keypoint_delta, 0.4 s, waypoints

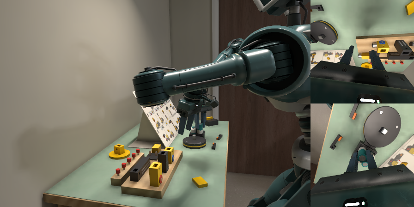R 204 332 1128, -1 100 1, -89 -1 -46, 25. L 102 272 888, -21 96 16, -59 0 -81, 50. Base. Camera 1164, -1 18 98, 100 5 0

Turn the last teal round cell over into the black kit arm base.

R500503500479499489522499511 L500500500 B500500500
